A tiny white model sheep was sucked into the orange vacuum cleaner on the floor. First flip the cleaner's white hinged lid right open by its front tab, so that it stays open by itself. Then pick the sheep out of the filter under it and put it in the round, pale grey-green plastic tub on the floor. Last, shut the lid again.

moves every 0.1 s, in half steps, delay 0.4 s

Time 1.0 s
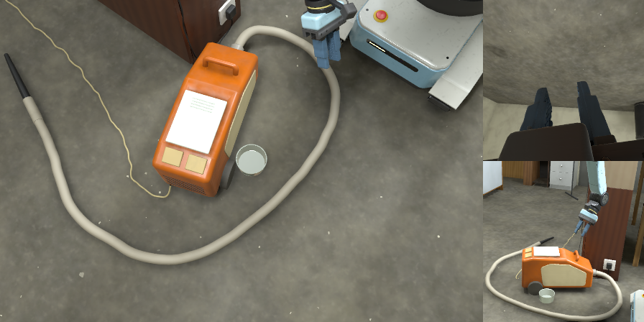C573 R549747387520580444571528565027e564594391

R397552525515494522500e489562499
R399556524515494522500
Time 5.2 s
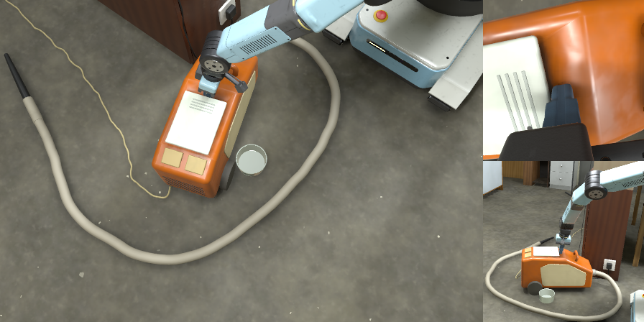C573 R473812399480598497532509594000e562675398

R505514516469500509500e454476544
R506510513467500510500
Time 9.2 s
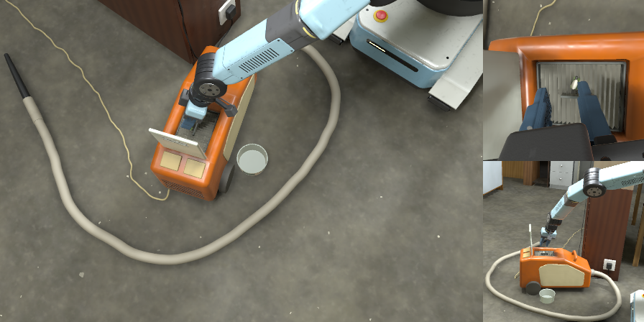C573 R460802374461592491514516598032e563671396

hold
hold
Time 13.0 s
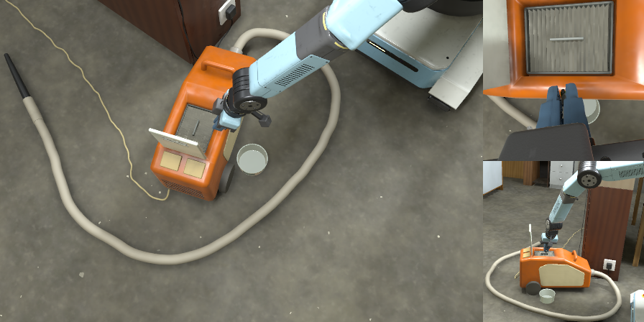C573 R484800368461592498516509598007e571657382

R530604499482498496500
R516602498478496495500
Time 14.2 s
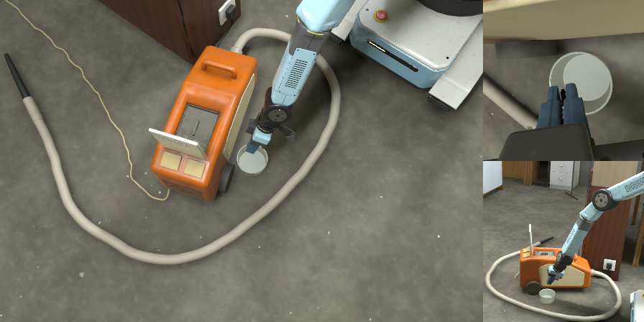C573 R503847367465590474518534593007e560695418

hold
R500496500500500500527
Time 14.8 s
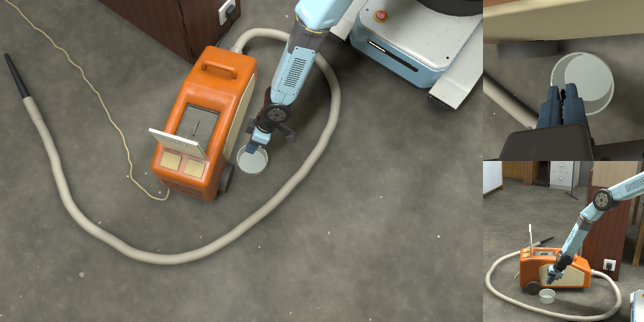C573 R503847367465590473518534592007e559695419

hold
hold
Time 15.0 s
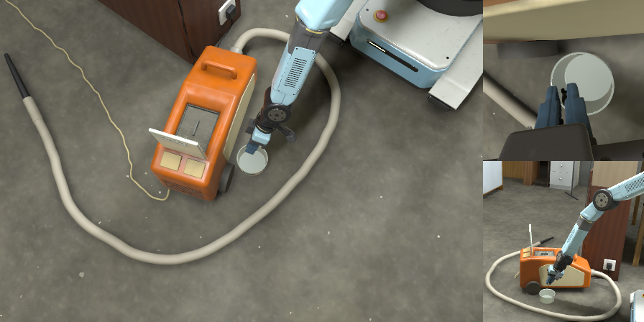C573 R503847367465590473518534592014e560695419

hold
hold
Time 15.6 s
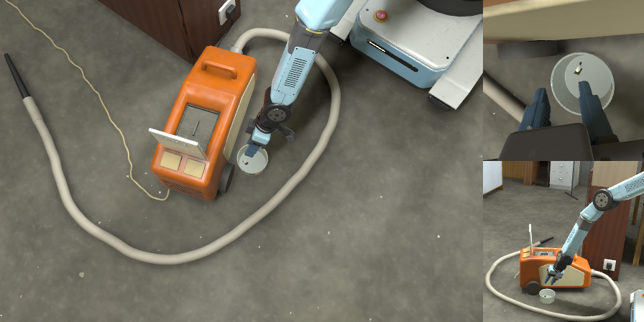C573 R503847367465590473518534592034e560695419

R501466494504502502500
R500436487507506505500
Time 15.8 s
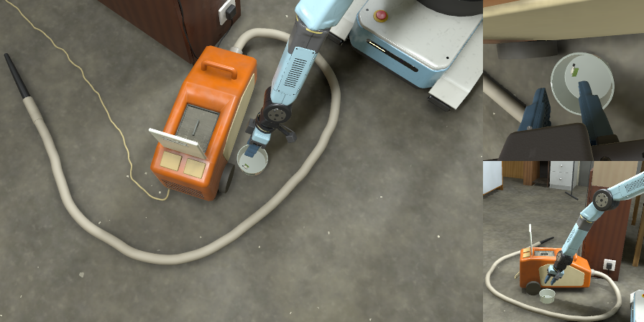C573 R503847367465590473518534592034e560695419

R496406482511510507500
R499398483512512506500e495384417
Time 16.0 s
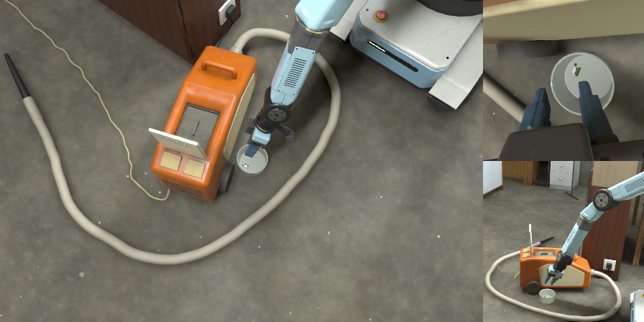C573 R503847367465590473518534592034e560695419

R492386481512512506500
R489388483512510506500
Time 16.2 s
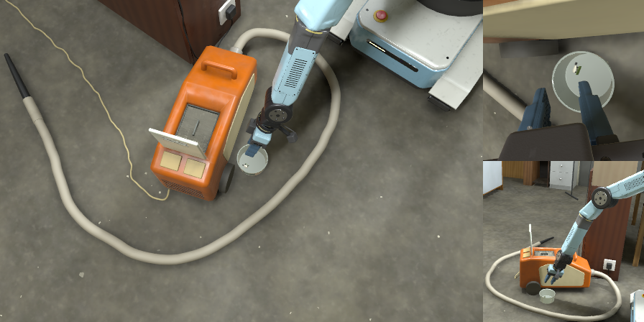C573 R503843366464590475519533593034e559693417

R485386481509510505500
R482386484508510504500
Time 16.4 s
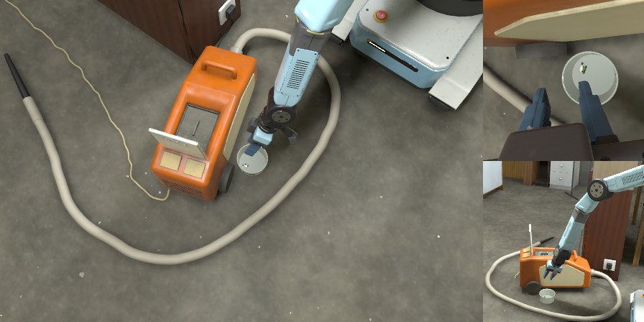C573 R503834364461590480521530593034e556682411

R477388487510508503500
R474390487508506501500
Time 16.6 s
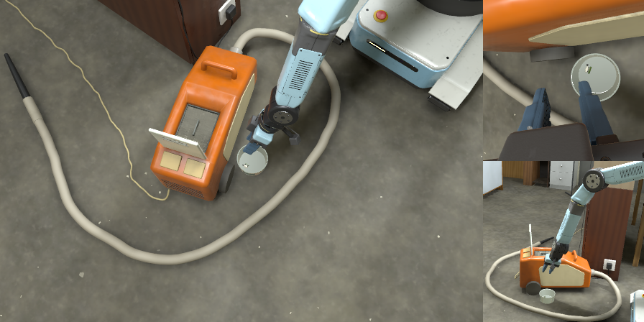C573 R502823362459590485524527593034e556669403

R469390486504506502500
R462388487503506500500
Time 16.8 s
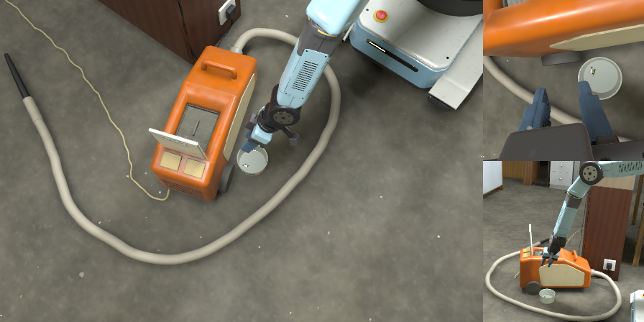C573 R501811360457589489527525593034e559658395

R456392489500504497500e579470442
R452394484498502497500e527454479
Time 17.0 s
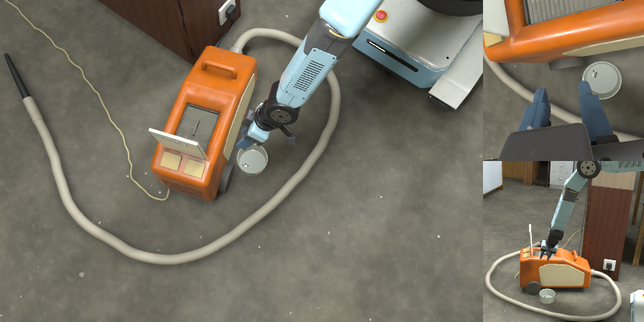C573 R498800359456590493529522593034e564649387

R438404498495502497500
R436414490491498492500
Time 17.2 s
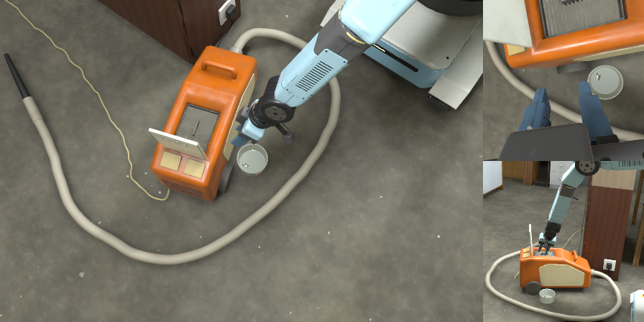C573 R494790358456590494531521593034e573642378

R421426494487496490500
R415442493482492486500
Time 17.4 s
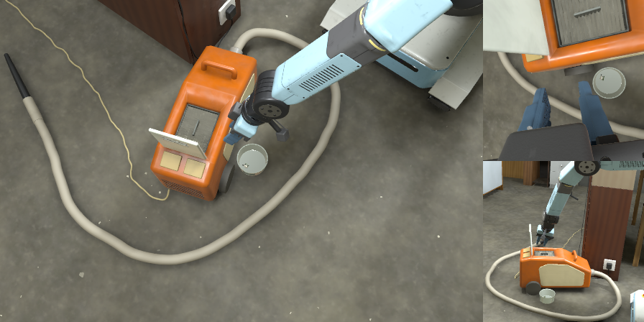C573 R489778356457590494533521592034e583639371

R418466493477490487500
R423484492474490487500
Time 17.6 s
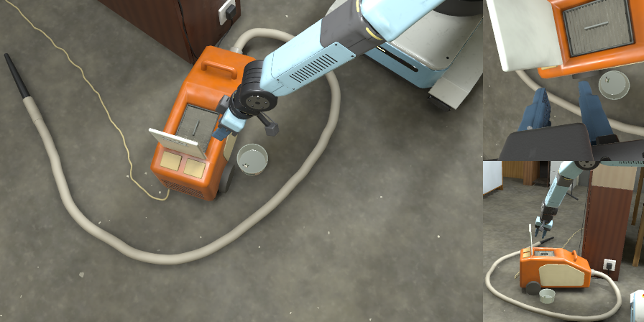C573 R483769355458591493533523592034e581633372

R439504490477492487500
R454512493480494491500
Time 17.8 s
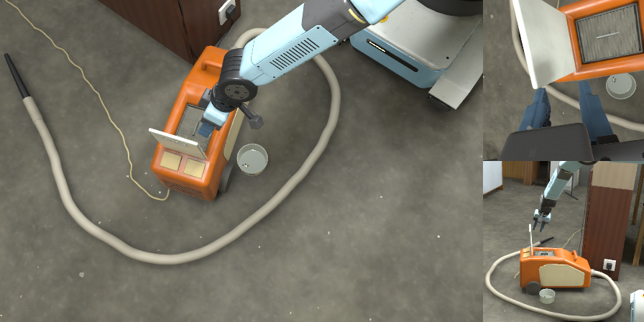C573 R475763354463592487533526591034e575629376

R476508496
R490500500494498499500e492514512
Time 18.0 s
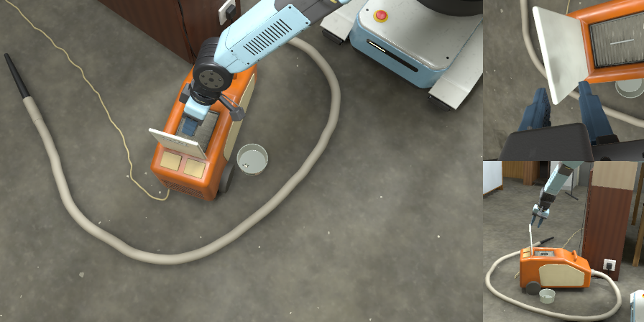C573 R466760354468592478531532590034e565628383

hold
hold
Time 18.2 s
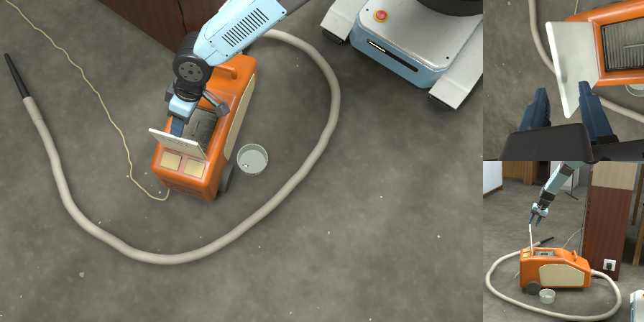C573 R460761353473591470530537588034e557631391

R495518494
R490538487
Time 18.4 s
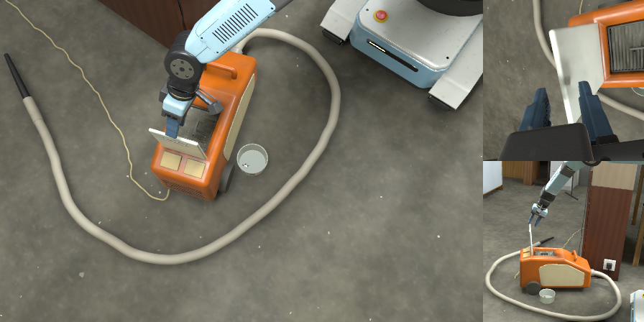C573 R458762352474591467530540587034e553635395

R492546486
R493532491
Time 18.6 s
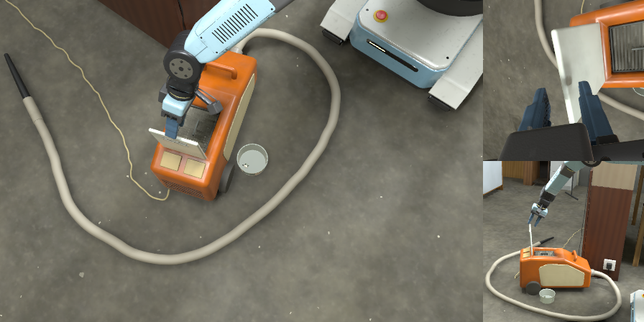C573 R458762352474591466529540587034e554635395

R500518513
R510502535
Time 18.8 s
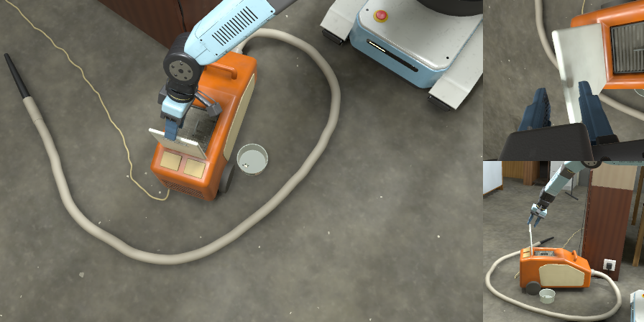C573 R457765351474591467529540587034e554637395

R518496555494500502500
R523502568488500504500e458436544
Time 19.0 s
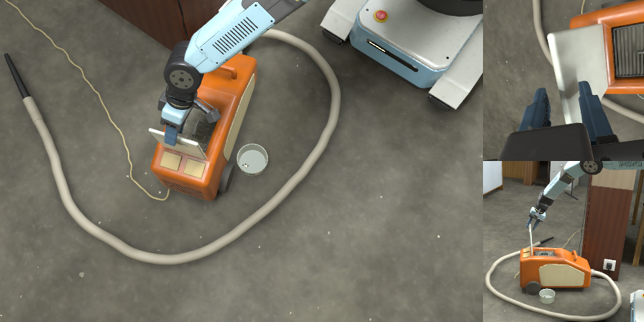C573 R456770350474591467529540587034e553645396

R527514579483498501500
R531522578480496498500
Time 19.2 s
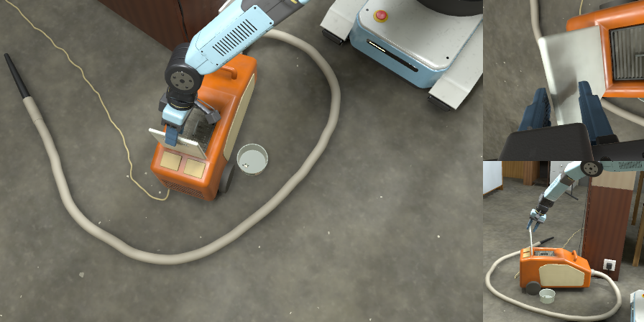C573 R456772352474591467529541587034e553648398

R522526567479496499500
R517524548478496502500
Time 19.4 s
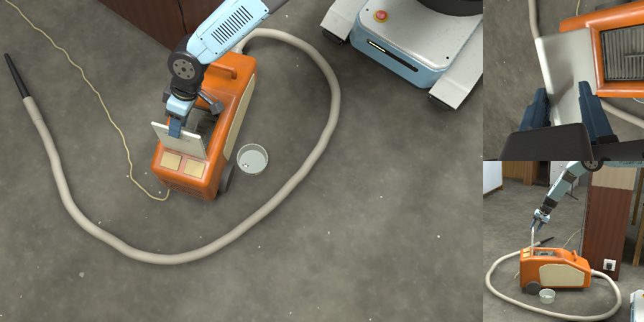C573 R458772358473589464529543585034e551642399

R514524537480496503500
R514526537480496503500
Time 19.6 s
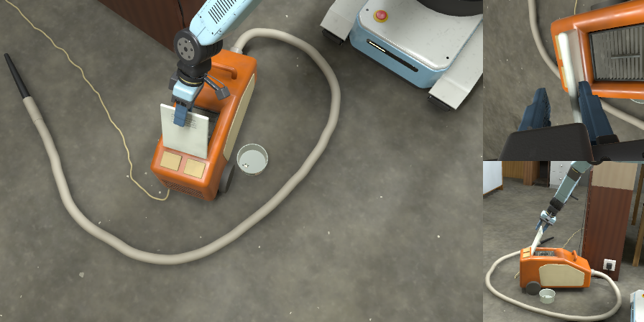C573 R461774366473587458528549583034e545636406

R517544548476494501500
R519564556476494501500
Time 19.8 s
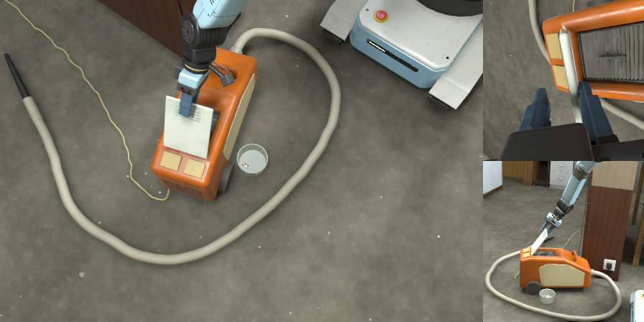C573 R463777373473583451527555579034e538634416

R518574552477494500500
R514574537482494499500
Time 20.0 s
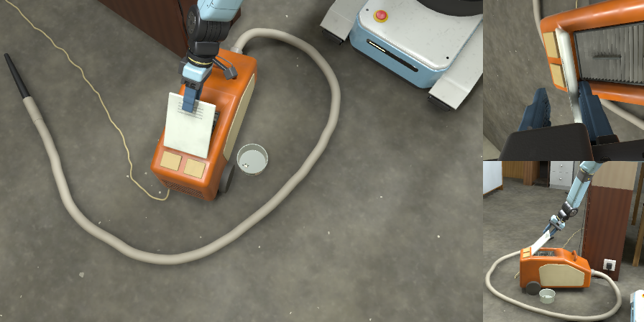C573 R465780376473579445525561575034e535636422

R510568525
R506554513e516570510
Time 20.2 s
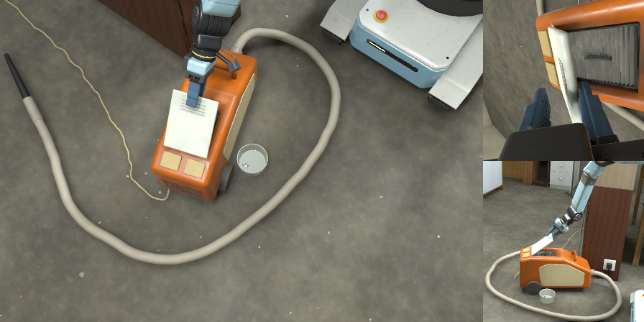C573 R467786382474574438524567570034e533641428

R503536508
R502524506
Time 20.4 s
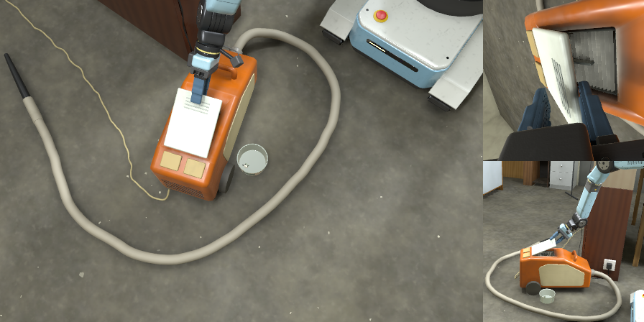C573 R469794387475569432522572565034e532651435

R503512510
R504506515
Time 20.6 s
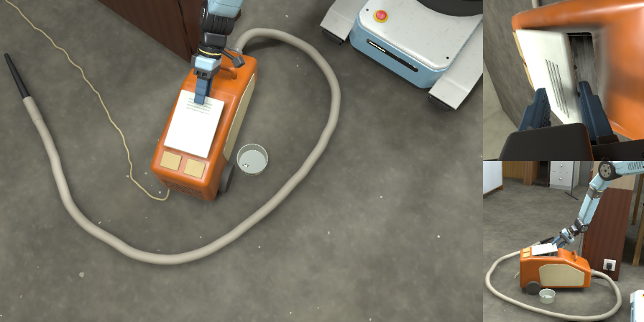C573 R469801389476567430522574564034e533661439

R505500519
R506492521
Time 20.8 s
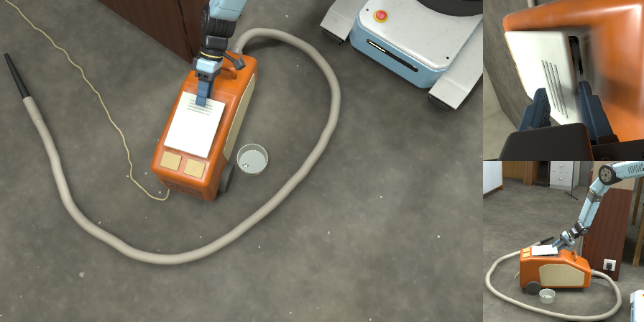C573 R470805389476567430522574564034e534666440

R508480527506500498500
R509466524512500496500
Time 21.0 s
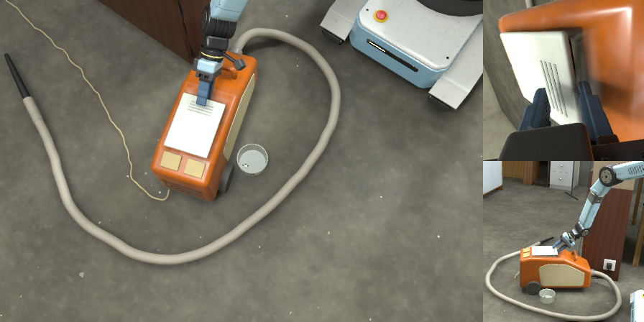C573 R470807390476567430522574564035e535668440

R506446518521500494500
R504434512528500490500
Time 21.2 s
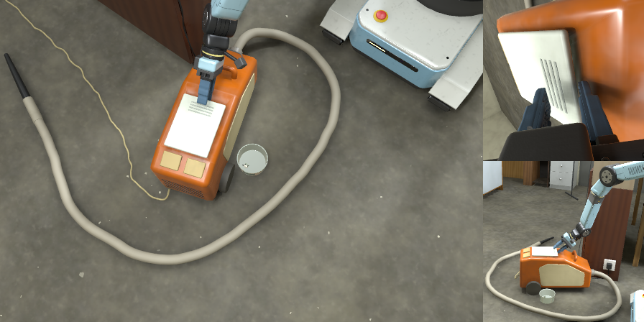C573 R471807392476567430522574564034e534669441

R499422498531498488500
R497420490531498488500
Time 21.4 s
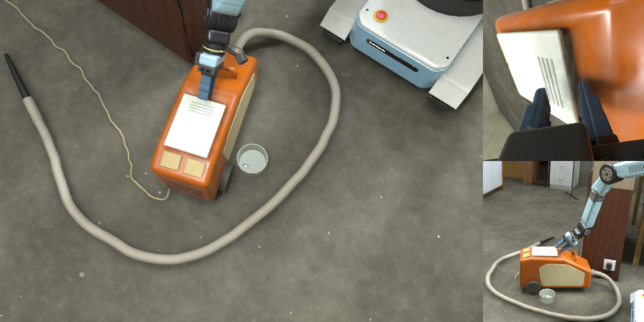C573 R471805395476569432522572566034e533666442

R496430485530500489500e527426418
R497448487528500490500e533450423
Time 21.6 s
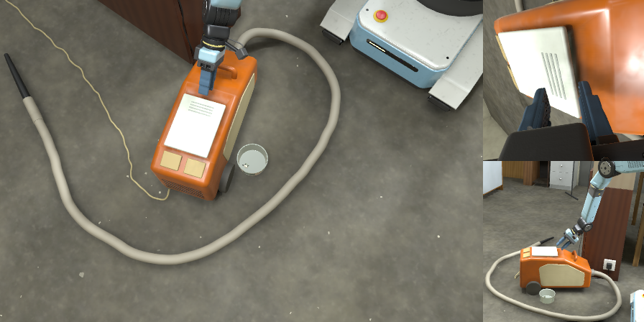C573 R472800397478575438524566571034e532657439

R498470491518500494500e524476450
R499486496e509492480
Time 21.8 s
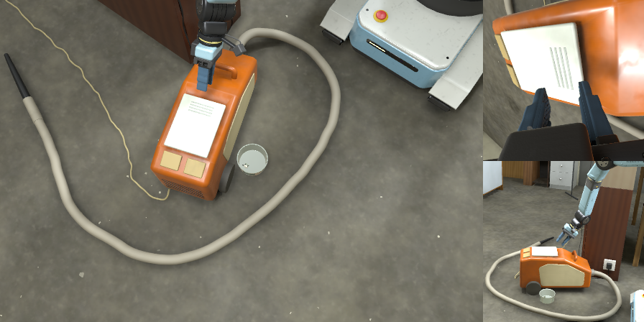C573 R472792397482582446526557578034e532646433

hold
hold
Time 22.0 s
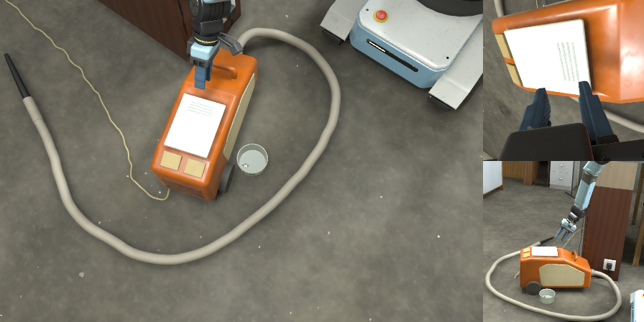C573 R471786395485588455528547583034e534638425

hold
hold
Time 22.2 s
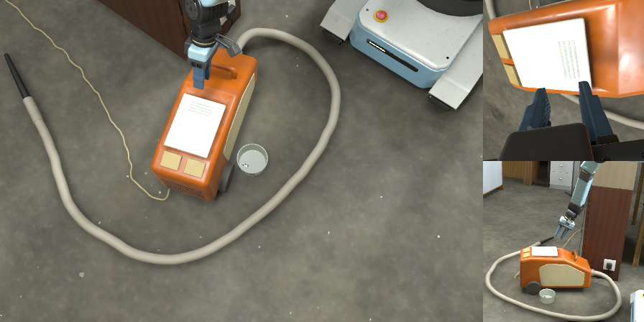C573 R471783395487591460529542586034e537635419

hold
hold
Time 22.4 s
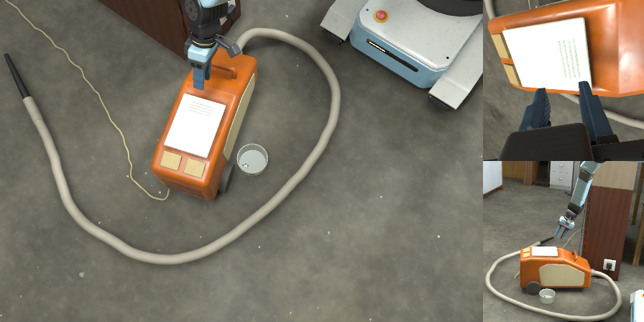C573 R471783394487591460529542586034e537635419

hold
hold
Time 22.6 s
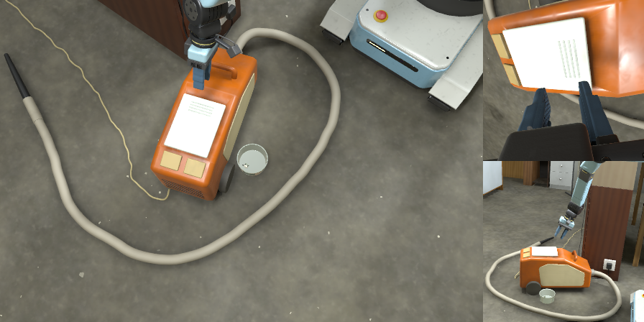C573 R471783394487591460529542586034e537635419

hold
hold
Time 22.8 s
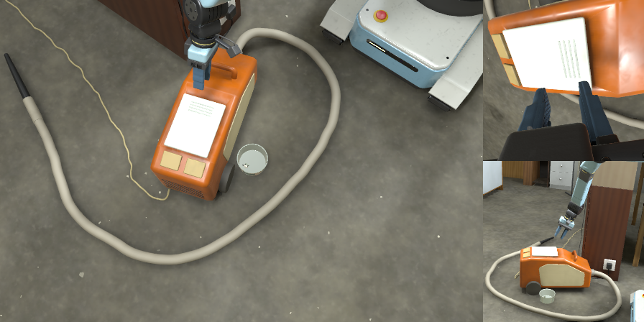C573 R471783394487591460529542586034e537635419

hold
hold
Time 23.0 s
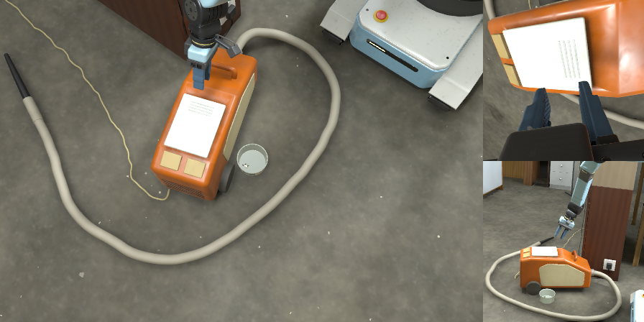C573 R471783394487591460529542586034e537635419

done
